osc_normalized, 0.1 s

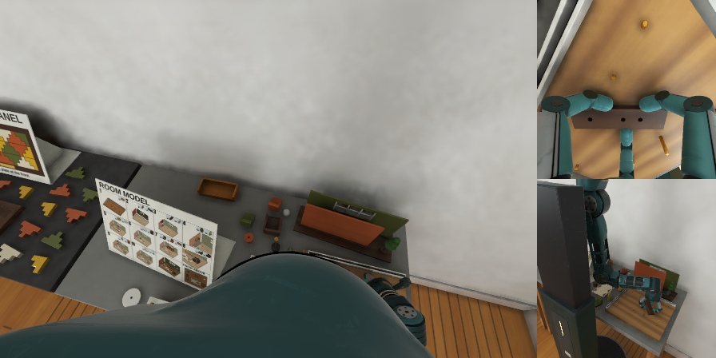R 251 -265 18, 0 0 -100, -99 -17 0, 45, tips 0 -30 136, 25 14 135, -29 17 137. Base. Camera 98 17 848, 54 13 -83, 24 -97 0

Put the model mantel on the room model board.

[-0.001, 0.003, 0.000, 0.000, 0.000, 0.000, 0.59, 0.000, -0.024, 0.032, 0.029, 0.016, 0.031, -0.029, 0.016, 0.033, 0.000, 0.000, 0.000]
